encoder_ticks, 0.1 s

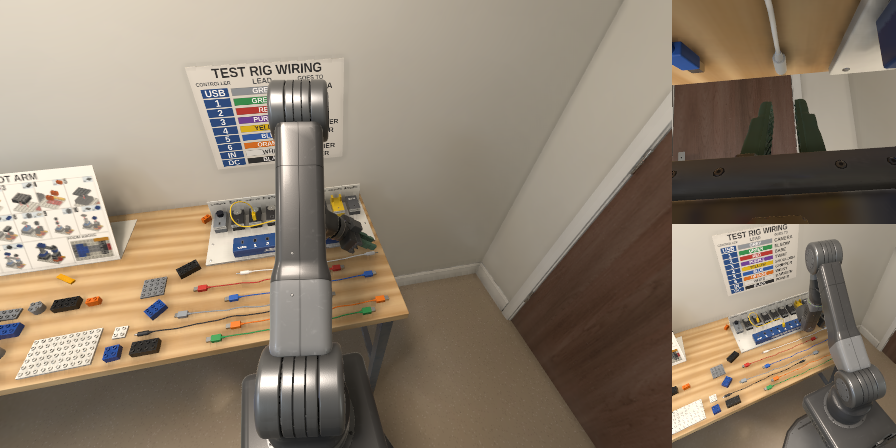R joints 10 61 104 -87 51 -18, 508 -256 57, -1 -79 -62, 100 -2 0, 20. Torso joints 530. Base. Head -12 44. Camera -87 -18 755, 70 -15 -70, -21 -98 0
2159,2745,3236,1054,2630,1841,20,530,0,0,2048,1912,2549

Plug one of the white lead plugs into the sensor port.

2158,2751,3233,1052,2630,1845,20,530,0,0,2048,1913,2548
